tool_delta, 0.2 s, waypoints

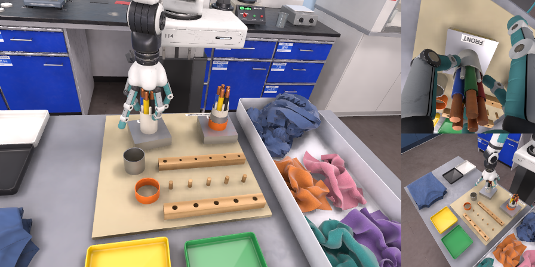R -103 430 615, 0 100 1, 96 1 -28, 52, tips 0 -33 146, 90 -29 145, 20 27 147, -20 29 146, -94 -31 144. Camera 548, 7 63 77, 99 -11 0

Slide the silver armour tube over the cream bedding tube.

R500500500500500500517t500490500i513496492m505507500r494508500l491497493
